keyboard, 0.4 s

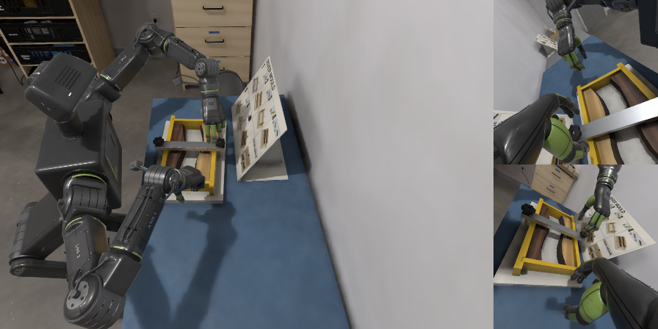R -153 821 566, 0 100 0, 46 0 89, 49, tips 15 15 125, 24 79 125, 7 79 125, -10 40 66, -21 39 59. L -102 799 806, -1 100 0, -22 0 98, 54, tips 15 -12 124, 24 -81 126, 6 -82 125, -10 -41 66, -21 -39 60. Base. Camera 946, 3 77 64, 100 -4 0

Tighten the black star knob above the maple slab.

L> d27 f4 s3 q16 x1
